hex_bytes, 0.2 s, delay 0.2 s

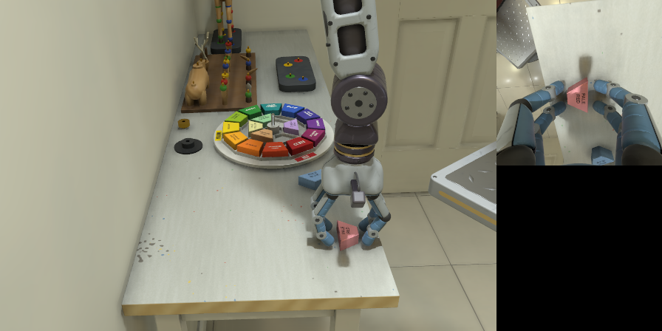R 141 528 617, 0 100 0, -100 0 6, 44, tips 18 -30 146, 18 30 147, -18 30 146, -18 -30 146. Base. Camera 550, -2 54 84, 100 5 0

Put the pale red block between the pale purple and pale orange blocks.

800800800800800800C308008528008007A38008007B0801800850800800800800
